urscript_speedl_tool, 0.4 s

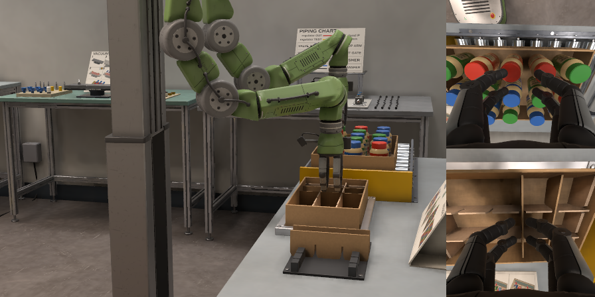R 288 451 1814, 3 100 2, 25 -3 97, 16, tips 18 -16 147, 18 16 147, -18 17 146, -18 -15 146. L 366 338 2211, 0 100 0, 27 0 96, 44, tips 18 30 147, 18 -30 147, -18 -30 147, -18 30 147. Base. Camera 474, 0 19 98, 100 1 0

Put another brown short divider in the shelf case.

speedl(in_tool([-0.020, -0.174, -0.062, 0.02, 0.00, 0.02]), a=5) # right
rq_move(220) # right
set_thumb([0.000, 0.000, 0.000]) # right
set_index([0.000, 0.000, 0.000]) # right
set_middle([0.000, 0.000, 0.000]) # right
set_ring([0.000, 0.000, 0.000]) # right
speedl(in_tool([0.000, 0.000, 0.000, 0.00, 0.00, 0.00]), a=5) # left
rq_move(167) # left
set_thumb([0.000, 0.000, 0.000]) # left
set_index([0.000, 0.000, 0.000]) # left
set_middle([0.000, 0.000, 0.000]) # left
set_ring([0.000, 0.000, 0.000]) # left
set_base([0.000, 0.000, 0.000])
